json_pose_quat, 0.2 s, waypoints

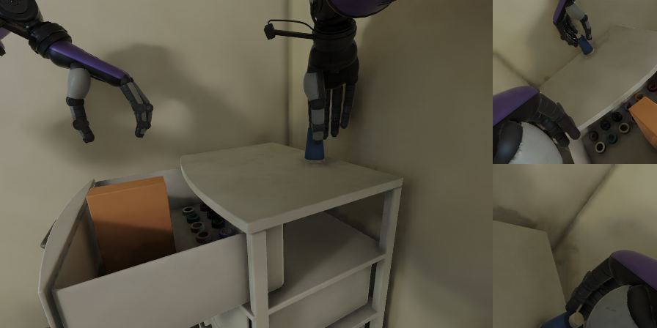R 1094 -62 1305, -1 0 -100, 98 18 -1, 53, tips 26 43 218, 37 121 219, 7 122 219, -22 122 213, -48 127 191. L 826 452 1341, 0 0 -100, -75 66 0, 102, tips 26 -18 218, 37 -146 220, 7 -146 219, -22 -147 213, -49 -150 191. Camera 394 -183 1418, 86 44 -28, 44 -90 -5
{"right": {"position": [1.094, -0.062, 1.305], "rotation": [0.001, -0.640, -0.768, 0.003], "gripper": 0.053, "thumb": [0.026, 0.043, 0.218], "index": [0.037, 0.121, 0.219], "middle": [0.007, 0.122, 0.219], "ring": [-0.022, 0.122, 0.213], "little": [-0.048, 0.127, 0.191]}, "left": {"position": [0.826, 0.452, 1.341], "rotation": [0.001, 0.411, -0.912, 0.000], "gripper": 0.102, "thumb": [0.026, -0.018, 0.218], "index": [0.037, -0.146, 0.220], "middle": [0.007, -0.146, 0.219], "ring": [-0.022, -0.147, 0.213], "little": [-0.049, -0.150, 0.191]}}

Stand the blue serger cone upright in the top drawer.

{"right": {"position": [1.095, -0.061, 1.304], "rotation": [0.001, -0.641, -0.768, 0.003], "gripper": 0.035, "thumb": [0.026, 0.052, 0.218], "index": [0.037, 0.109, 0.219], "middle": [0.007, 0.110, 0.219], "ring": [-0.022, 0.110, 0.213], "little": [-0.048, 0.116, 0.191]}, "left": {"thumb": [0.027, -0.018, 0.218], "middle": [0.007, -0.147, 0.219]}}
